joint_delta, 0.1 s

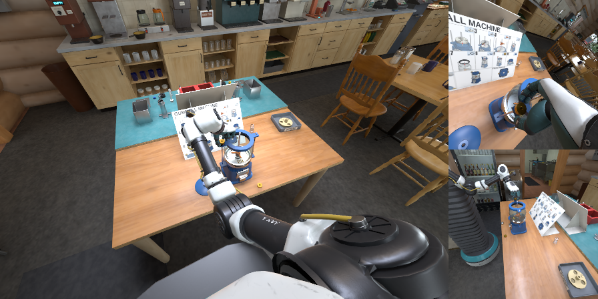R joints 33 -8 79 -38 -91 54, 563 -256 289, 0 1 -100, 53 -85 -1, 35, tips 14 22 124, 24 71 125, 6 73 125, -10 40 61, -22 40 55. Torso joints 459. Base. Head -25 48. Camera 63 -35 839, 61 -28 -74, -42 -91 0

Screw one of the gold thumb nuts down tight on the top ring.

R449552618696562203501t500499500i500500500m500499500r500501504l500500503 B500500500 E501500
